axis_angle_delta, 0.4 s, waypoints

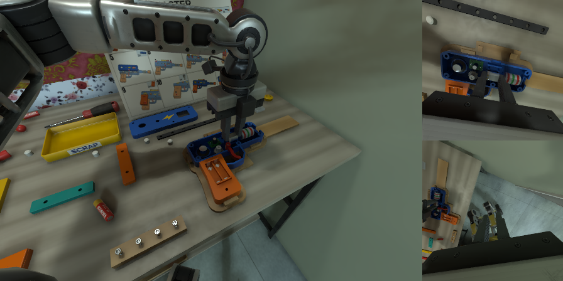R 322 -269 287, 0 0 -100, -26 -97 0, 15. L 431 32 45, 0 0 -100, 63 -78 0, 25. Base. Head 12 45. Camera 120 17 326, 69 15 -71, 21 -98 0

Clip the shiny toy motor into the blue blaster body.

right position: 0.0 0.0 0.0
left position: 0.0 0.1 -0.5; rotation: -0.74 -0.67 0.03 0.1; gripper: 2.0
base: 0.0 0.0 0.0
